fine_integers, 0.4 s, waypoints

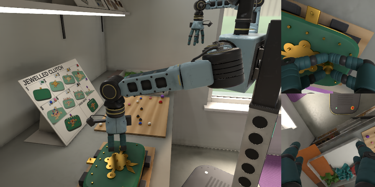R 364 -248 327, 0 0 -100, 0 100 0, 112, tips 19 -66 131, 19 66 131, -19 66 131, -19 -66 131. L 236 621 59, 0 0 -100, 73 -68 0, 0, tips 19 6 108, 19 -7 108, -19 -12 108, -19 12 108. Base. Camera -167 1001 476, 58 -73 -36, -78 -62 0
36411,-24810,32698,0,-31401,-19,11170,1858,-6585,13116,1857,6569,13121,-1857,6569,13122,-1857,-6569,13122,23596,62076,5921,-28801,-12507,28,0,1857,598,10810,1857,-685,10792,-1857,-1235,10770,-1857,1217,10786,0,0,0

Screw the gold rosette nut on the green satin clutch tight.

36448,-24747,32725,2,-31391,-29,11170,1858,-6583,13116,1857,6567,13123,-1857,6567,13123,-1857,-6567,13123,24154,60776,5742,-31385,-694,41,11,1857,530,10740,1857,-536,10693,-1857,-987,10695,-1857,951,10703,-4,7,0
